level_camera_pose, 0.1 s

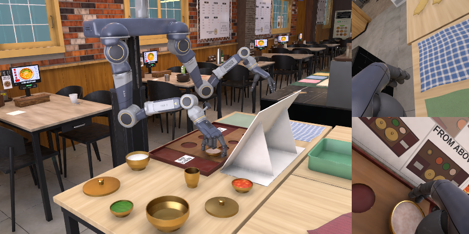R 143 517 1212, 0 100 0, 76 0 -65, 92, tips 15 -6 124, 24 101 126, 6 100 125, -10 41 65, -21 39 59. L 482 364 1711, 0 100 0, -94 0 35, 96, tips 15 12 123, 21 -106 124, 4 -106 125, -13 -107 122, -28 -104 102. Base. Camera 547, -1 28 96, 100 4 0
R536629553500600500576500435092t500500500i500500500m500500500r500500500l500500500 L620591678500600500406500535096t500500500i500500500m500500500r500500500l500500500 B500500500

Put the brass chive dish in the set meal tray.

R536627553500600500576500435092t500499500r500499500
